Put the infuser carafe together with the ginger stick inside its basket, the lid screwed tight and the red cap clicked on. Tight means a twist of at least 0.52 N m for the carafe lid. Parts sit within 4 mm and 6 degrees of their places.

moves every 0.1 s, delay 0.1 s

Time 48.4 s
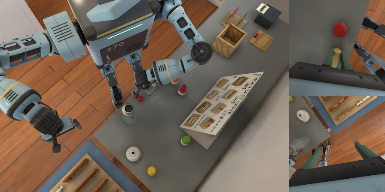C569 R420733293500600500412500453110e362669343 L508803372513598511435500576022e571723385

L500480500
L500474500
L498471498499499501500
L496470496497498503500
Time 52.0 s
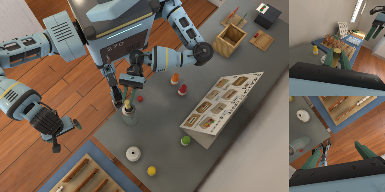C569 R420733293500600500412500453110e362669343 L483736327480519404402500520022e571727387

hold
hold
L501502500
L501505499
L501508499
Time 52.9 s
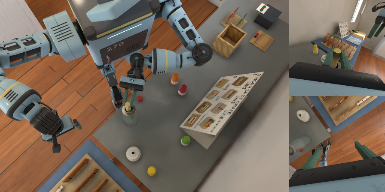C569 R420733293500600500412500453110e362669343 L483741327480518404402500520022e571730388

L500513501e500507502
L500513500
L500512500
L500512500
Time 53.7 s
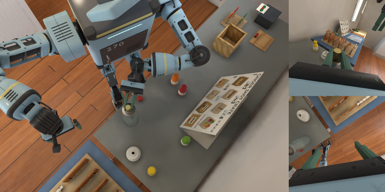C569 R420733293500600500412500453110e362669343 L483751327480518404402500520022e570736390

hold
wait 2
L500500500499500500540
L500500500499500500540
L500500500500500500540
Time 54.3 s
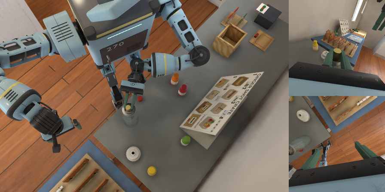C569 R420733293500600500412500453110e362669343 L483752327480518404402500520028e570737390

L500500500500500500540
L500500500500500500540
L500500500500500500539
hold
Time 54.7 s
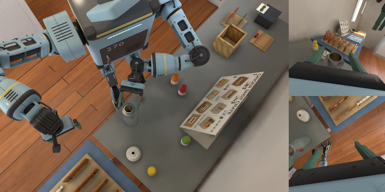C569 R420733293500600500412500453110e362669343 L483752327480518404402500520086e570737390

hold
hold
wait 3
L500505500501500500500e500498499
L500510500502500500500
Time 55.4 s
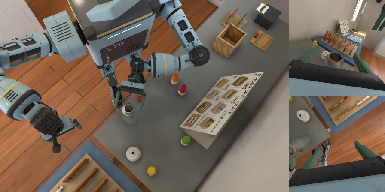C569 R420733293500600500412500453110e362669343 L483752327480518404402500520110e570737390

L500516499503500499500
L500521499503500499500
L500524499504500499500e499508503
L500525500504500500500e499507502
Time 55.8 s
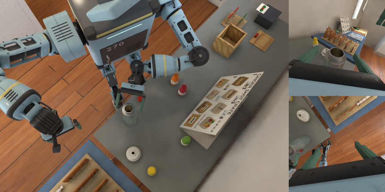C569 R420733293500600500412500453110e362669343 L483758326480521404402500520110e570739391

L500525499504500500500e498507502
L500526499504500499500e497509503
L500525499504501499500e497508503
L500526500504501499500e497508503
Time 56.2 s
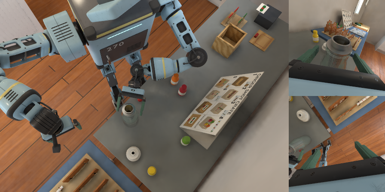C569 R420733293500600500412500453110e362669343 L483769326481527406402500520110e569742392

L500525500504500499500e497508502
L500522499504500499500e496507502
L500517499e497505502
L500512500502500500500
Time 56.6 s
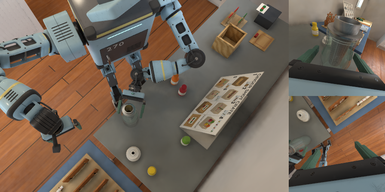C569 R420733293500600500412500453110e362669343 L483780326481533408402500521110e568746393

L500507500
hold
hold
L500499500500500500491
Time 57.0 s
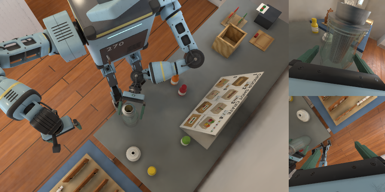C569 R420733293500600500412500453110e362669343 L483783326481535408402500521110e567747393

hold
hold
L500500500500500500491
hold
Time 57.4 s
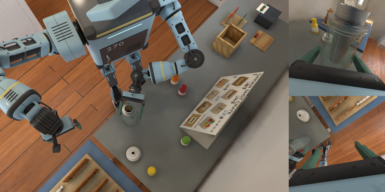C569 R420733293500600500412500453110e362669343 L483783326481535408402500521094e567747393

L500500500500500500491
hold
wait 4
R498500500500501500500
R496499499500502500500
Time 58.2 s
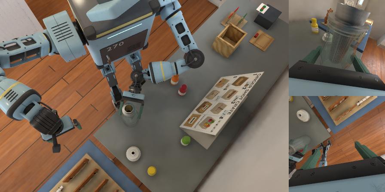C569 R420733293500600500412500453110e362669343 L483783326481535408402500521093e567747393

R493499499500503499500
R489499499499505499500
R486499499499506499500
R485500498500507499500
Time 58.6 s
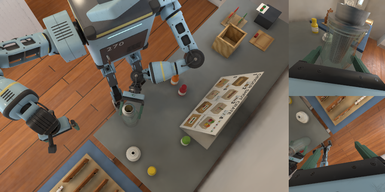C569 R417733293501600499409501458110e360671344 L483783326481535408402500521093e567747393

R483500498500509499500e489507508
R481501499500510498500e487509510
R481502500500511498500e485512510
R481504501501511497500e485515509
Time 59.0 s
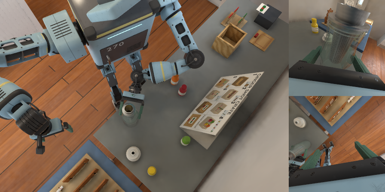C569 R410733292503600499405503470110e354674348 L483783326481535408402500521093e567747393

R481506501501511497500
R482509501502511497500
R485510502502512496500
R488512502503512496500
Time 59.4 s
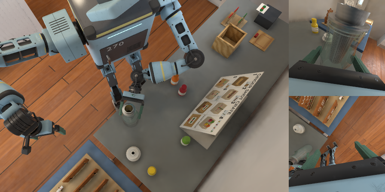C569 R401736292509600500401509489110e346685352 L483783326481535408402500521093e567747393

R492514502503511496500e491526503
R496515502503510496500e493528501
R501517502504508496500e495531499
R506518501505507495500e500532494
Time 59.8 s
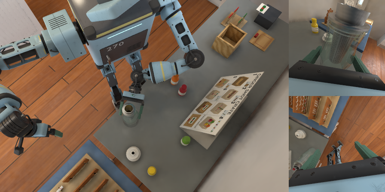C569 R398741293515599502401515504110e343694353 L483783326481535408402500521093e567747393

R512519499505505495500e503534491
R519519497505503494500e507535487 Le500501500
R526520496505500494500e512535483
R533517494504496493500e518534479
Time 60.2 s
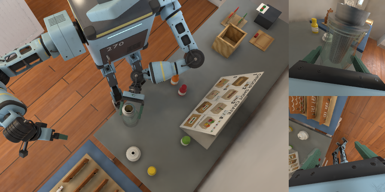C569 R403750293523597508403522513110e344709349 L483783326481535408402500521093e567747393

R540518493504492493500e524532475
R547516492504489493500e530528472
R552514493503487494500e535524471
R555508495501485494500e538518471
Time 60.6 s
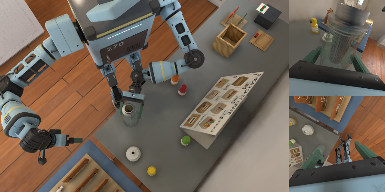C569 R420757290532593517405532505110e355723338 L483783326481535408402500521093e567747393

R556505496500484495500e541512472
R556502497499483497500e543506473
R555497498497483499500e545499474
R551496499495483501500e543495477
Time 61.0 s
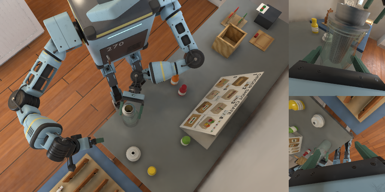C569 R444759288533591526409538482110e373728326 L483783326481535408402500521093e567747393

R547494498494483502500e542490480
R541493497493485503500e539486484
R535491496491486504500e535484487
R529491495490487506500e532483490
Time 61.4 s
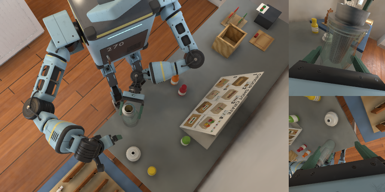C569 R467756287522594525417531454110e395722315 L483783326481535408402500521093e567747393

R524492493489488506500e529483492
R520490492489490506500e525482494
R516491493490491506500e521483496
R512491493492492505500e518485497
